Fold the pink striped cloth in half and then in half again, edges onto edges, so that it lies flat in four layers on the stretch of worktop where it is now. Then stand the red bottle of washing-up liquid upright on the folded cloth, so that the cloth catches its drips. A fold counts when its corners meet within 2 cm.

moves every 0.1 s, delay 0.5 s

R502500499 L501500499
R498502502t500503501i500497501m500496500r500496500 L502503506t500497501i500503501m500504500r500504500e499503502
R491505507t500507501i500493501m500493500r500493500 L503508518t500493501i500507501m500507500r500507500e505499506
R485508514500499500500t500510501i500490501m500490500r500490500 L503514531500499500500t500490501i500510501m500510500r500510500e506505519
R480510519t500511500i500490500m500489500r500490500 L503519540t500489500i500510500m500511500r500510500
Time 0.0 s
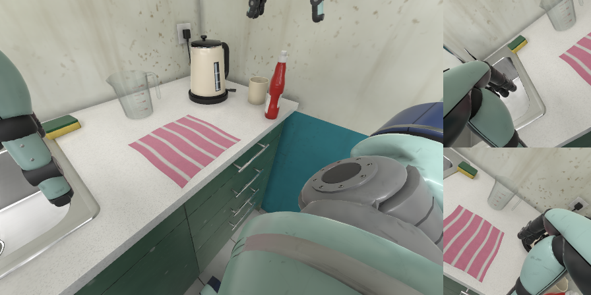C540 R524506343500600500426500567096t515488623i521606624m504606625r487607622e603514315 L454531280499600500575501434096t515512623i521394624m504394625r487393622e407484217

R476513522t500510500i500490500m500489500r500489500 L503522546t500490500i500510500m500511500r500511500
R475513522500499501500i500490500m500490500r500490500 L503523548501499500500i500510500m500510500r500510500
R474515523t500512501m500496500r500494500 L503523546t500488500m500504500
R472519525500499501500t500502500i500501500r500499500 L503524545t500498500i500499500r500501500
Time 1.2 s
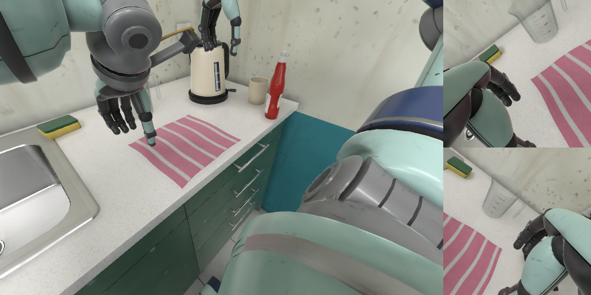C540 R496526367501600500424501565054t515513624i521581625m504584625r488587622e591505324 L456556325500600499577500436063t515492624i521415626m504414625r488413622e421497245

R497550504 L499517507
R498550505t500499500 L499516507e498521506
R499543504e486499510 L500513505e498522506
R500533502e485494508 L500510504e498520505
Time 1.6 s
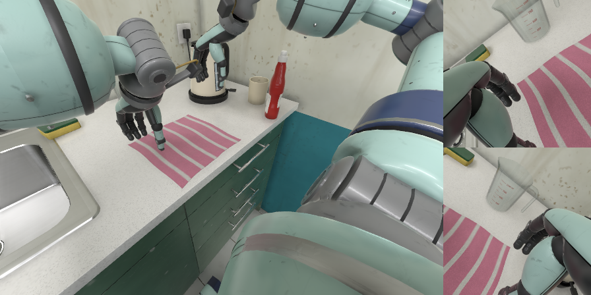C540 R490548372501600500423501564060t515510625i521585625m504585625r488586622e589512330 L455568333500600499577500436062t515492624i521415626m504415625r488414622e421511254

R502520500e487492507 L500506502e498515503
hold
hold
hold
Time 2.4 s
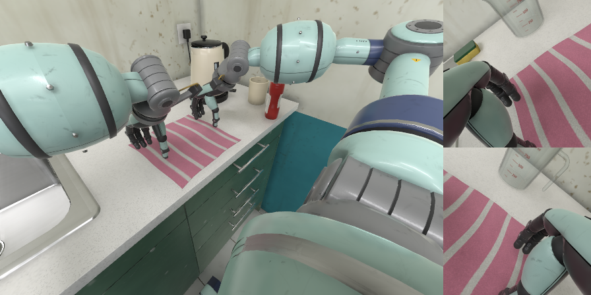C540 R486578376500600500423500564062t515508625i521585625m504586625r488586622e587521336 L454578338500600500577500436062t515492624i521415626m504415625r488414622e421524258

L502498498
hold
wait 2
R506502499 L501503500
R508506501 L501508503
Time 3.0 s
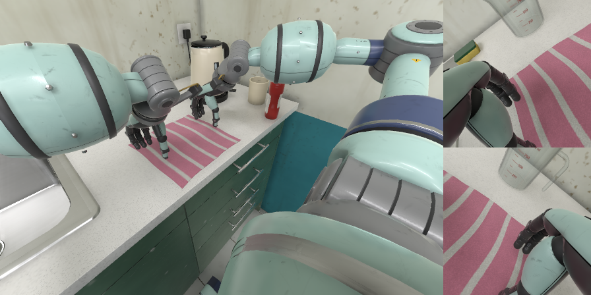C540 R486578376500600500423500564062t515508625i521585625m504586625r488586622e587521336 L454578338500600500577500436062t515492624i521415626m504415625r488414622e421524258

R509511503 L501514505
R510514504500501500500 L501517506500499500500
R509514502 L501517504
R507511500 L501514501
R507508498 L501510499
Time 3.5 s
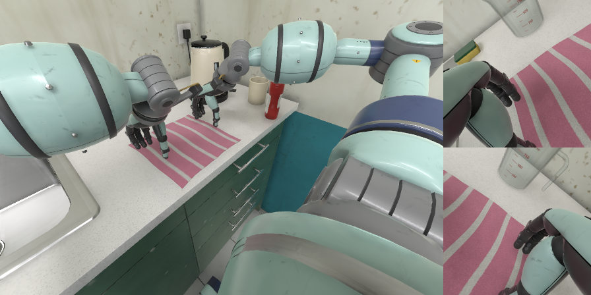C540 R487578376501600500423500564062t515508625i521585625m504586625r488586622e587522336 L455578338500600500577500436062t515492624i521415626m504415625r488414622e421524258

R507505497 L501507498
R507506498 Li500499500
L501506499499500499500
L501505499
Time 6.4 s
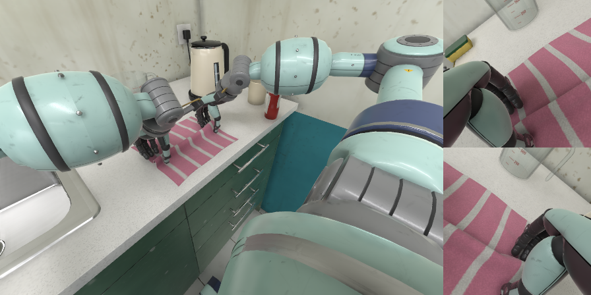C540 R488586378500600501424500564038t515517625i521571625m504570625r488566622e588527337 L454586341500600501577501436036t515481624i521430625m504430625r488434622e422530261

R506505499t501506500i500496500m500496500r500495500 Lt500497499i500505500m500504500r500505500
Rt500504500i500496500m500496500r500495500 L501505500i500505500m500504500r500505500
Rt500504500i500496500m500496500r500494500 Li500504500m500504500r500505500
Rt500505500i500496500m500496500r500494500 Li500504500m500504500r500505500
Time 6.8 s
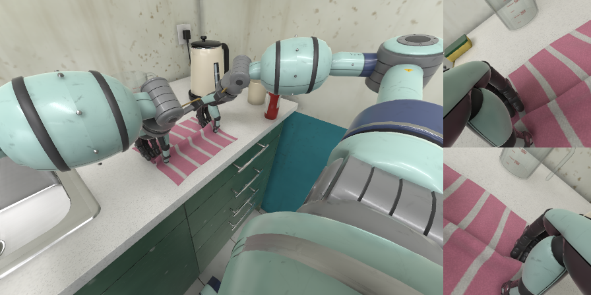C540 R488586378500600500424500564031t515519625i521566625m504565625r488560622e587526337 L455586341500600500577500436028t515478625i521435625m504435625r488440622e422530261

Rt500505500m500496500r500495500 Li500504501m500504501r500505500
Rt500506500i500497500m500496500 Li500504501m500503501
Rt500507500i500497501m500496501 Li500505500m500504501
Rt501507500i500497501m500496501 Li500506498m500505500
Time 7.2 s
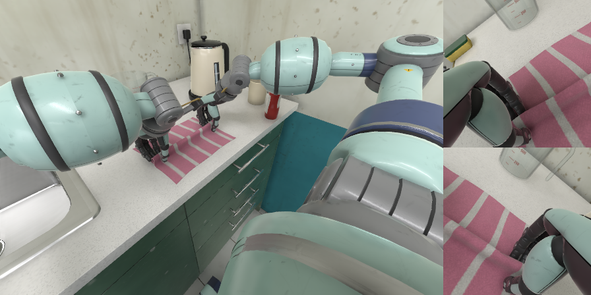C540 R488586378500600500424500564019t515526624i521561625m504560625r488554622e588527337 L454586341500600501577500436017t515474624i521442625m504441625r488446622e422530261

Rt501508499i500495500m500495500 Lm500505500
R507505499t500507500i501494500m500495500 L502505499m500504500
Rt500506500i501495499m500496500 Lt501489498i500503499m500500499
Rt500506500i500496499m500497500 Lt502474492i499511495m500502497
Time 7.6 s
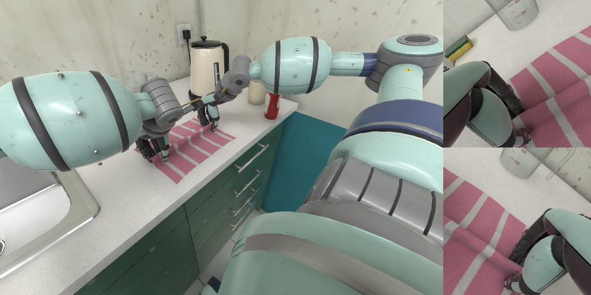C540 R488586378500600500424500564013t514528625i521557625m504555625r488547622e587526337 L454586341500600501577501436012t515474624i521447626m504446625r488452622e422530261

Rt501511496i499494498m500496498 Lt504462484i498519490m500506495
Rt503527489i498485494m501492496 Lt505463483i497519490m501508496
Rt505539479i497477488m501487493 Lm501508496
Rt506541477i496476488m501487493 L500505500t505463482i497522488m501508497
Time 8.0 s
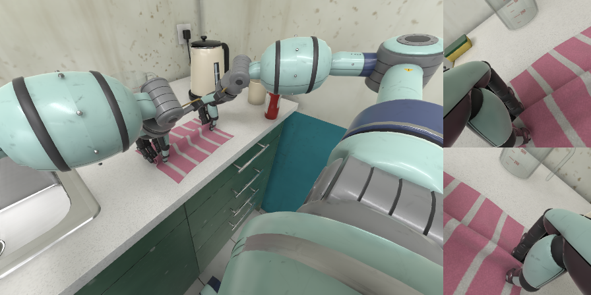C540 R488586378500600500424500564000t515535625i521551625m504549625r488547622e588526337 L454587341500600500577500436005t515473624i521453624m504453624r488453622e422530261

Rt505541477 Lt505462481m498509496
Lm498510496
Ri497476487 Lt505461481m499510495
R507506499
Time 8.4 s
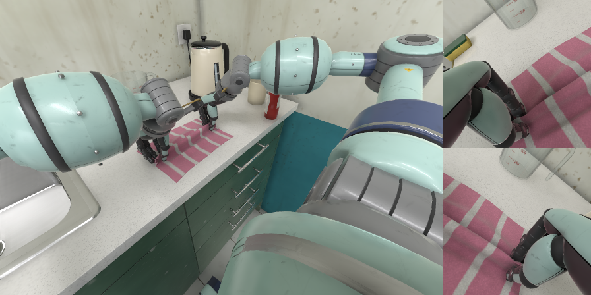C540 R488586378500600500424500564000t515537625i522550626m504548625r488547622e587526337 L455587341500600500577500436000t515467623i521454624m504454622r488453622e422530261

Lt505461480
R507505499 L500504500
Ri497476487 Lt505461480
L500505500
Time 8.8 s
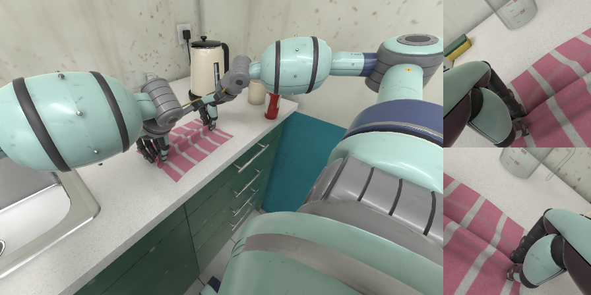C540 R488586378500600501424500564000t515538625i521549625m505548625r488547622e587526337 L455587341500600500577500436000t516467624i521454624m505455624r488453622e422530261

hold
hold
R506506499
hold
hold
R507505499
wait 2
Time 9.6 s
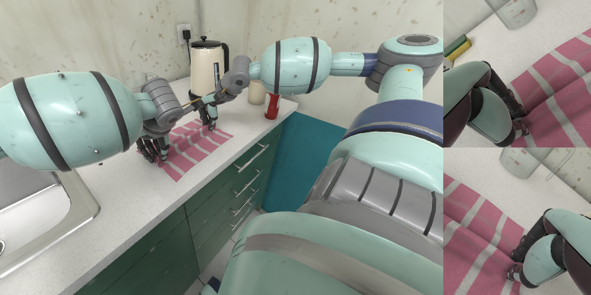C540 R488586378500600501424500564000t515538624i522550625m505548625r488547622e588526337 L455587341500600500577500436000t516466624i521454624m505456624r488453622e422530261

hold
R507506499 L500504500
hold
L500505500
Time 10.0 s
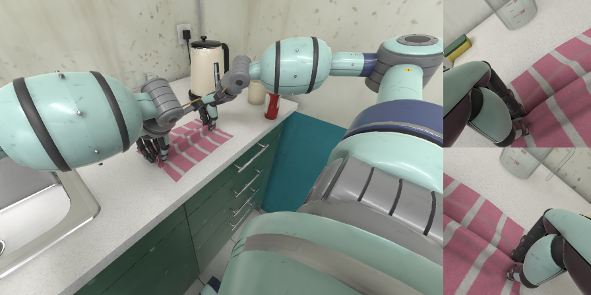C540 R488586378500600501424500564000t515538624i522550625m505548625r488547622e587527337 L455587341500600500577500436000t516466624i521454624m505456624r488453622e422530261

hold
R507505499
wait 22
R499496501499500500500e487492507 L494495500e495507499
R489486502499499500500e477478509 L487485500500499500500e491503497
R479474503500497501500 L480475500500497500500
R473464502500496501500 L477466499500497500500
R472463501500497500500 L476463498500497500500
R471465502501497500500 L474465499500497501500
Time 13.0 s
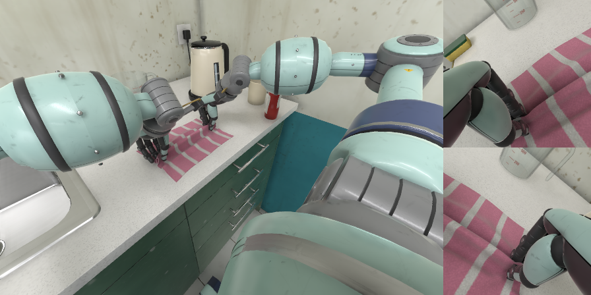C540 R488586378500600500424500564000t515539624i522550625m505548626r488547622e588527337 L454586341500600500577500436000t516466624i521453624m505456624r488453622e422530261

R467471504500497501500 L469471501500497501500
R463478505500497501500 L464477502500496500500
R461485504500497501500 L463485501500496500500e491498493
R461491504501497500500 L463492500500497500500e491501494
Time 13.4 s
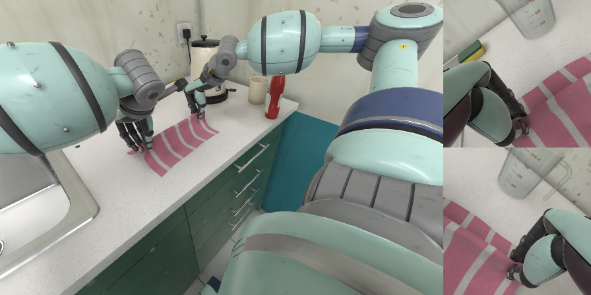C540 R478574380500600500421500561000t515539624i522550625m505548626r488547622e580516339 L446575341501600500579499439000t516466624i521453625m505456624r488453622e419527258

R460494504501497500500 L465494501501498500500e491504495
R464497503500497501500 L470497499501498500500
R485503495 L489504492500498501500
R510510486 L511511485
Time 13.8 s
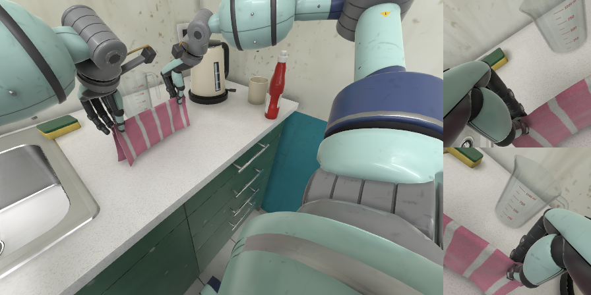C540 R462563382500600500418500558000t515539624i522550626m505548626r488547622e564502340 L431563342500600500583500444000t516465624i521453625m505456624r488453622e414522254

R527510482501500501500 L526511482
R532509481 L531510480
R531511481 L531511480
R529512482 L528513481e501506503
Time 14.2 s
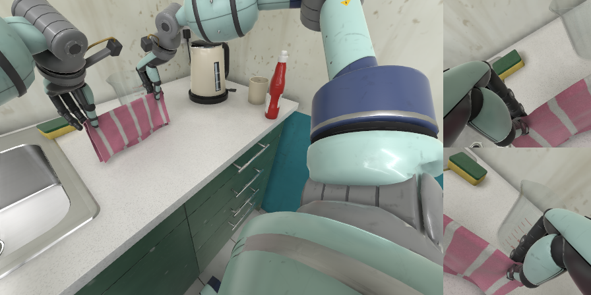C540 R446561384500600499416500554000t515539624i522550626m505548626r488547622e547498342 L417562342501600500585500447000t516465624i521453625m505456624r488453622e410520250

R528514484 L527515483
R527516484 L526516484
R526517485 L524517484
R524518486 L522519485
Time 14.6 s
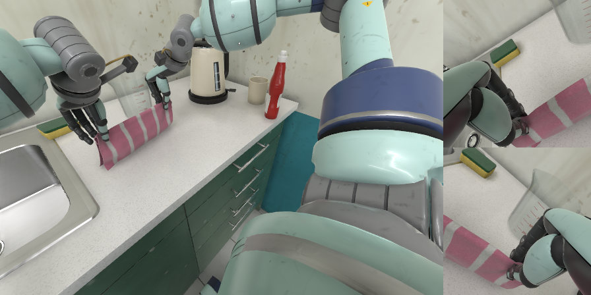C540 R455566376499600500416499554000t515539624i522550626m505548626r488547622e555499341 L427567335499600500585501447000t516465624i521453625m505456624r488453622e407522249

R522520487 L521521486
R522520487 L520521487
R521517489 L518518488e502511504
R518514491 L515514490e502507503
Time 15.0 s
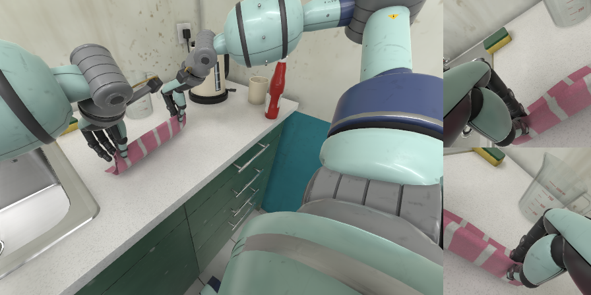C540 R466573369499600500416499554000t515539624i522550625m505548626r488547622e567503339 L438574327499600501585501447000t516465624i521453625m505456624r488453622e407524249

R512508494 L509508494e501506502
L503503497e498507500
Le497505499
hold
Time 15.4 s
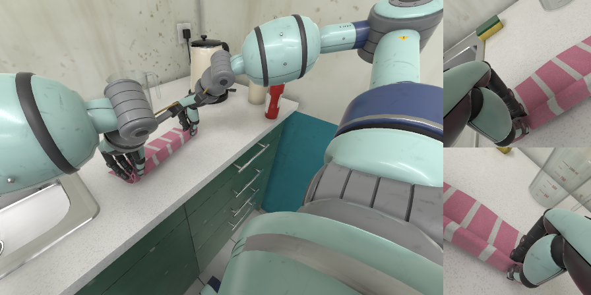C540 R475582363499600500416499554000t515539624i522550625m505548626r488547622e577512338 L447583322500600500585501447000t516465624i521453625m505456624r488453622e409529252

Rt506539478i497477488r500501500 Lt504463482i497522488
Rt503523490i499492496m499501498r499511502 Lt502474489i499510495m499498498r499492501
R505501499t500487501i500523503m499529502r498530503 L501501498t500500499i500486502m498481502r499480502
Rt500460501i500540502m500546501r497546500 L502501498t499521501i501470501m499466501r500470501
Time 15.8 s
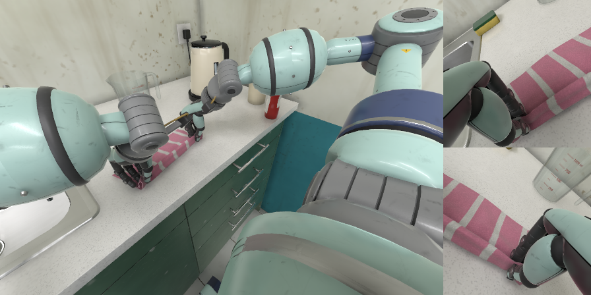C540 R478585362499600501416499553000t515539624i522550625m505548626r488547622e582517338 L450586320500600501585501447000t516465624i521453625m505456624r488453622e410530253

R506500499t500452500i500545499m501542500r500535498 L503500498t499528501i499471500m500469501r500473499
R507501498t500467499i498538495m501530497r502519497 L504499498t499523501i498474498m501479499r501485498
R508500497t500488498i497524493m501521495r502509498 L505500497t500509500i497481497m500487499r501494498
R512499495499500499500i499505498m501515496 L507499495t500501500i498491498
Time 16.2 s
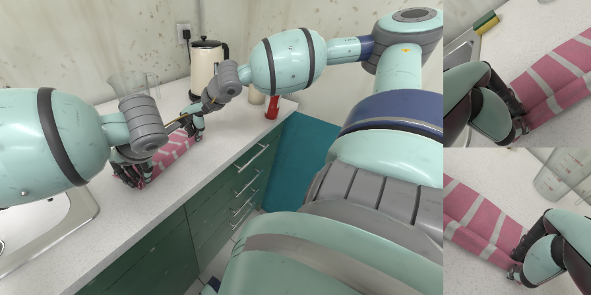C540 R478585362499600501416499554000t515540624i522552626m504550625r487553623e582517338 L450586320500600501585501447000t516464623i522451625m505453624r487449622e410530253

R515498493i501495502e500496498 L510498493499499499500i500501501m500499501r500499500
R517497492i501492503m499495502e502494496 L513498492i501506502
R518497492m499490503e504497496 L514499492500500500500m500504501
R518498491m499490503e506500496 L515499491m500503500
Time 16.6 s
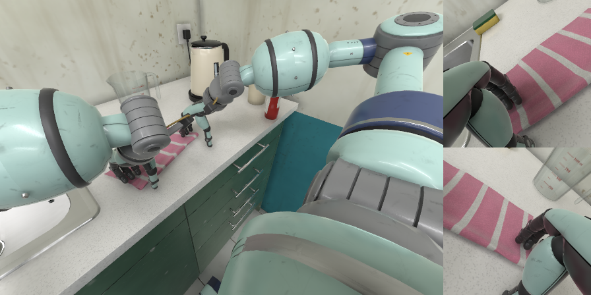C540 R479585361499600500416499554087t515496625i521600625m504597625r487594622e583519338 L451586319500600500585501447053t515488624i521419625m504419625r487419622e410530253

R518498490e505500496 L515498490
R516487492e503494495 L513489491500503500500e501489498
R512474494 L509478494500506500500e498476493
R509463497500503500500 L503473497502511500500e492478488
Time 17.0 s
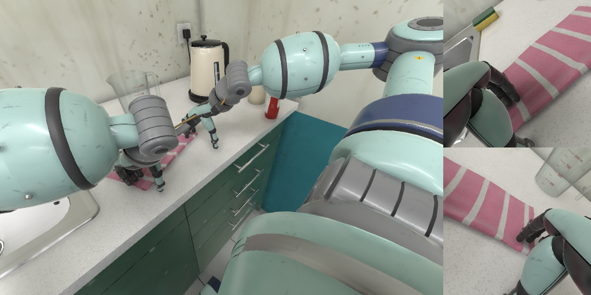C540 R484585358500600499415500553091t515496624i521599625m505605623r487598622e587520335 L455585317500600500585499448056t515488624i520417625m504416625r488418622e412530254

R508455502501507502500 L499472501503515501500
R511458505501511504500 L495477505502516501500
R515463506501515505500 L492482508502516500500
R516468506501516505500 L490487510503516500500
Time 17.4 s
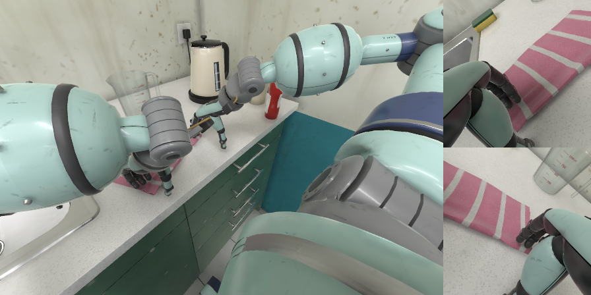C540 R490581355500600500416500554087t515496624i521598626m504598625r487598622e592516329 L461583313500600500583500445054t515488624i521419625m504418625r488418622e414528255

R516469506502516505500 L489489511503517500500
R516470506502516505500 L488492512503516500500
R517470507501516505500 L487493513503516500500
R517470507501516505500 L488493514503517501500e483510487
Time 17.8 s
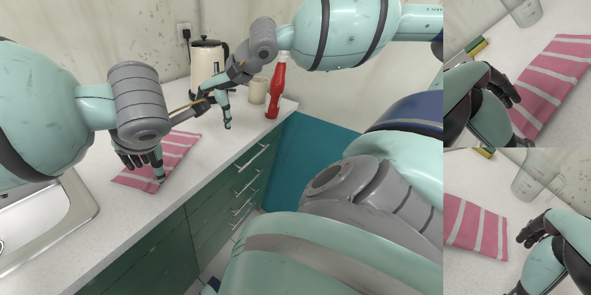C540 R493563357495600501424496564087t515496624i521598626m504598625r487598622e596509321 L459572315500600503569502428054t515488624i521419625m504418625r488418622e411519250

R516470507502516505500 L488494514503516501500e485510488
R516469506502517505500 L487494513503516500500e486512489
R515472505501516504500 L488495512503515500500
R513475505501513504500 L490495510503512500500
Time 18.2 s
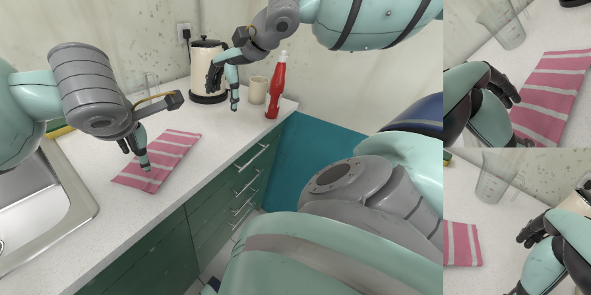C540 R499549360488599505443489581087t515496624i521598626m504598625r487598622e601504311 L454568321501600507549505413054t515488624i521419625m504419625r488418622e403519244

R511481504501510503500 L494496507502508500500
R508489502501506502500 L498498503501504500500
R504496500
hold
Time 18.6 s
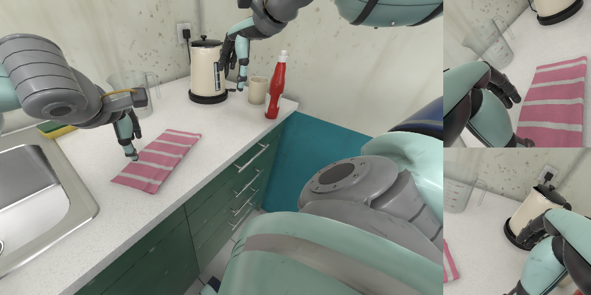C540 R505536363482598511466483593087t515496624i521598626m504598625r487598622e602499303 L448565327502599510526509404054t515488624i521419625m504418625r488418622e397522239

hold
hold
hold
L502499499
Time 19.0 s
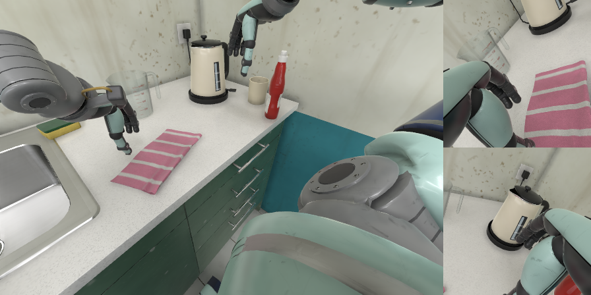C540 R509530365479597514479481596087t515496624i521598626m504598625r487598622e602496298 L445564330503599512515511402054t515488624i521419625m504419625r488418622e395524237

R503500498 L503500499
hold
R502499499
hold
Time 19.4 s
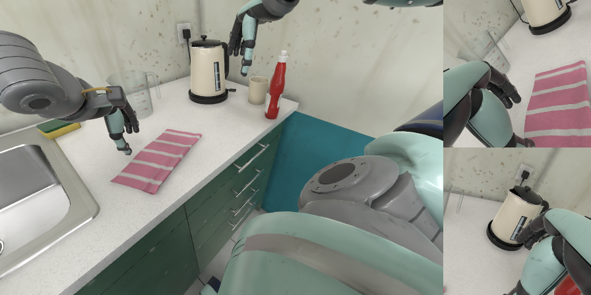C540 R508530365479597514479481596087t515496624i521598626m504598625r487598622e602496298 L446564330503599512516511402054t515488624i521419625m504419625r488418622e395524237

hold
L504501502499504500500
L508503506498509501500
L511506510498512501500
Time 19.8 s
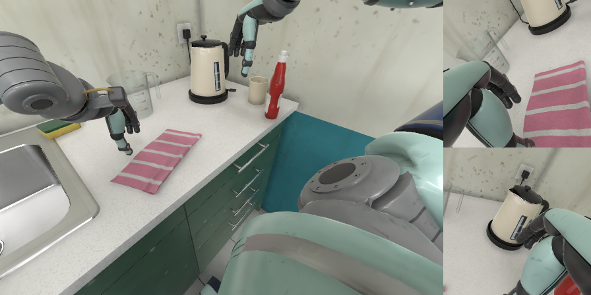C540 R509530365479597514478481596087t515496624i521598626m504598625r487598622e603496298 L446565330503599512516511402054t515488624i521419625m504419625r488418622e395524237

L513507512497515502500
L514508512497516502500
L515509512497516502500
L514512512497516502500
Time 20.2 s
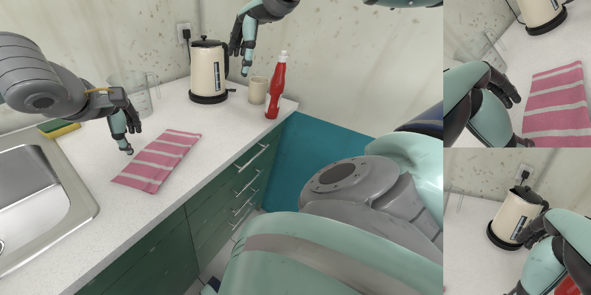C540 R509530365479597514478481596087t515496624i521598626m504598625r487598622e603496298 L447565331503599511511510401054t515488624i521419625m504419625r488418622e395525237

L513516512497516501500e513516516
L511519510498513501500
L509518507499509501500
L505512502
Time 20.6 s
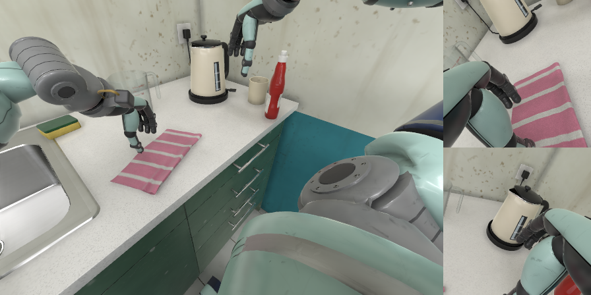C540 R509530365479597514478481596087t515496624i521598626m504598625r487598622e603496298 L452569336502600505489505401054t515488624i521419625m504419625r488418622e398528242

L502503500500501500500
hold
hold
L501499498
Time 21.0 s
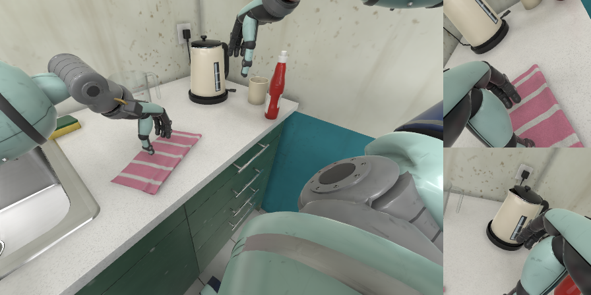C540 R509530365480597514478481596087t515496624i521598626m504598625r487598622e603496298 L457577341501600500467500405054t515488624i521419625m504419625r488418622e404533248

hold
L501501498
L501506498
L500511499500501501500
L500514499
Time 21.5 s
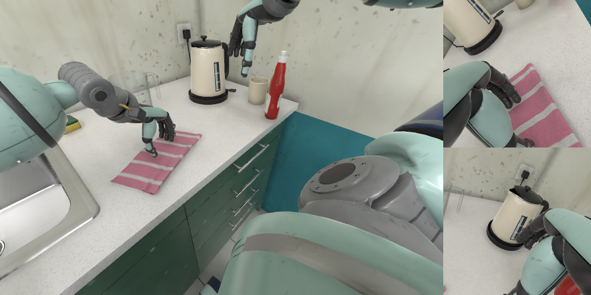C540 R509530365479597514478481596087t515496624i521598626m504598625r487598622e603496298 L458579342501600500465500406054t515488624i521419625m504419625r488418622e405535250

L501514499
L501512498
L501508498501500500500
L501506499
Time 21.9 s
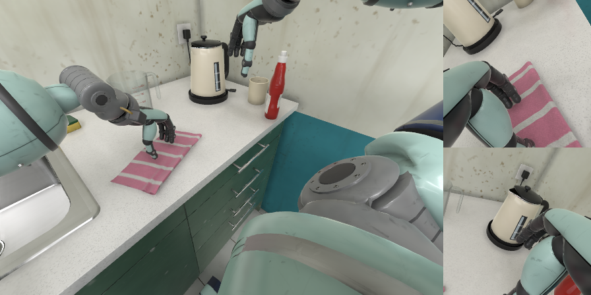C540 R509530365479597514478481596087t515496624i521598626m504598625r487598622e603496298 L458581341500600500465500406054t515488624i521419625m504419625r488418622e405536250

L501506499
hold
hold
hold
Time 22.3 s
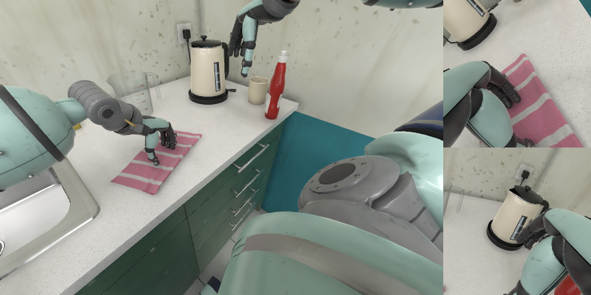C540 R509530365479597514478481596087t515496624i521598626m504598625r487598622e603496298 L457587341500600500464500407054t515488624i521419625m504419625r488418622e404539250

hold
Lt500499501i501500500
hold
Lt500498501
Lm499499501
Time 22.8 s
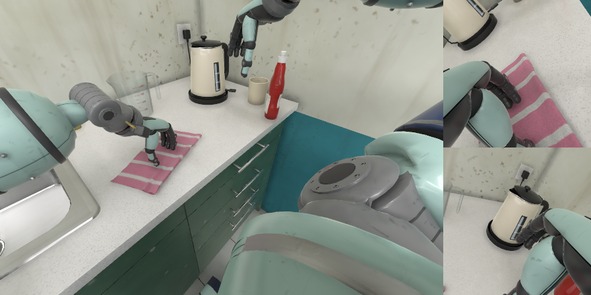C540 R509530365479597514478481596087t515496624i521598626m504598625r487598622e602496298 L457587342500600500464500407055t515488624i521419625m504419625r488418622e404540250

Lt500497500i500503500m500503501r500504500
Lt500496500i500505500m500505500r500505500
L500505498t500495500m500505500r500505500
Li500505500m500505500r500505500
Li500505500m500505500r500505500
Lt500496500i500505500m500505500r500505500
Lt500495500i500505500m500505500r500505500
Lt500494500i500505500m500505500r500505500
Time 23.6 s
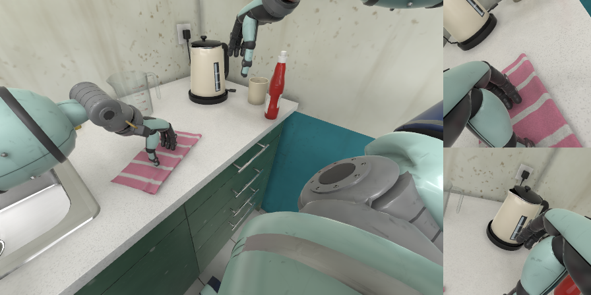C540 R509530365479597514478481596087t515496624i521598626m504598625r487598622e602496298 L457587342499600500464500407052t515488625i521421625m504421625r488421622e404540250

Li500505500m500505500r500505500
Lt501493500i500505500m500505500r500505500
Lt501493500i500505500m500505500r500505500
Lt501493499i500505500m500505500r500505500
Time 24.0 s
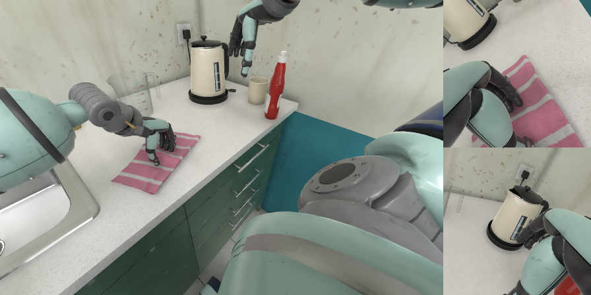C540 R509530365479597514478481596087t515496624i521598626m504598625r487598622e602496298 L457587342500600500464500407044t515486625i521427625m504427625r488427622e404540250

Lt501492499i500506500m500505500r500505500
Lt500492500i500506500m500505500r500505500
L501505499i500506500m500505500r500505500
Lt500495500i500506500m500505500r500505500
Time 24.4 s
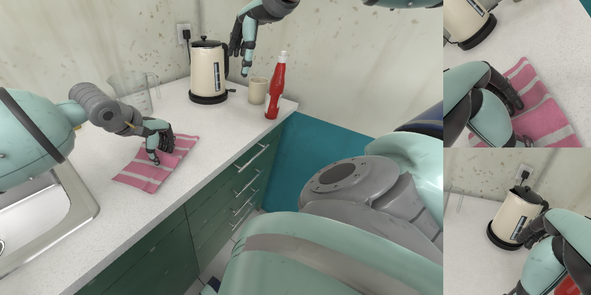C540 R509530365479597514478481596087t515496624i521598626m504598625r487598622e602496298 L457587342500600500464500407036t514484625i521433626m504433625r488434622e404540250

Lt500493500i500506500m500505500r500506500
Lt501492500i500506500m500505500r500506500
Lt501493500i500506500m500505500r500506500
Lt501493500i500506499m500505500r500506500
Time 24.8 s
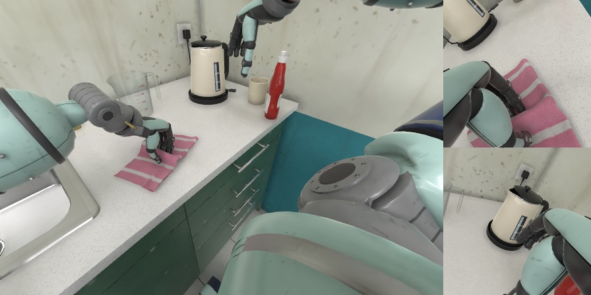C540 R509530365479597514478481596087t515496624i521598626m504598625r487598622e602496298 L457587342500600501464500407022t515476624i521439626m504439625r488440622e404540250

Lt500493499i500505498m500505500
Lt500493500m500505500
Lt501489497i499505498m500502499
Lt503474490i498513495m501506497
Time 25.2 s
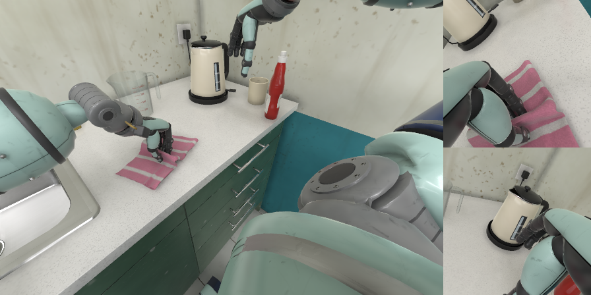C540 R509530365479597514478481596087t515496624i521598626m504598625r487598622e602496298 L457587342500600501464501407010t514471625i521446626m504445625r487447622e404540250

L500505499t506461480i497522489m501510494
Lt506459477i496523487m501512493
Lt506459478
Li496523487
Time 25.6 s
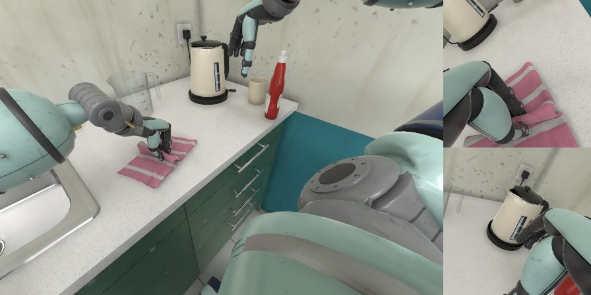C540 R509530365479597514478481596087t515496624i521598626m504598625r487598622e602496298 L457587342500600501464500407001t514467625i522451625m504451626r487452622e404540250

L500505499
hold
Li496524487
hold
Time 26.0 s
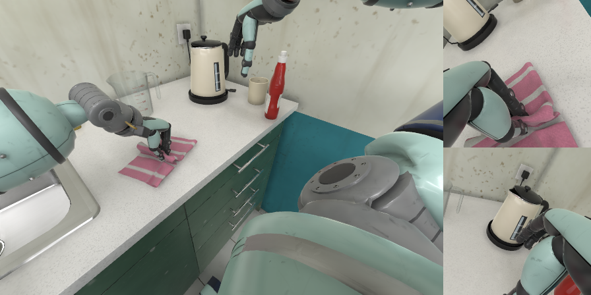C540 R509530365479597514478481596087t515496624i521598626m504598625r487598622e602496298 L458587342500600501464500407000t513464624i522452625m504451625r487453622e404540250

hold
Lt507459478m501512494
L500506499
hold
hold
L501505498
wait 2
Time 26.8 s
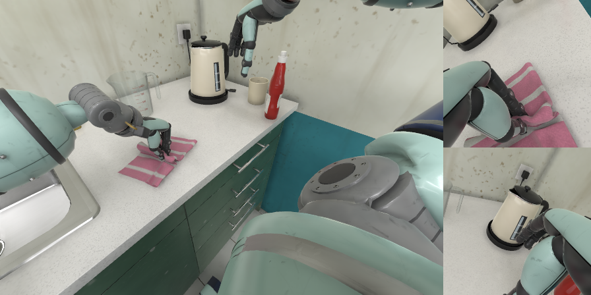C540 R509530365479597514478481596087t515496624i521598626m504598625r487598622e602496298 L457587342500600501464501407000t514463624i522452625m505451625r487453622e404540250

hold
hold
hold
hold
L501506499
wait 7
L502491502500500500500
L503481505501500499500
L504469507503500498500m499513493e504490502
L506461508505500498500e506477502
L507456511505500498500e511475505
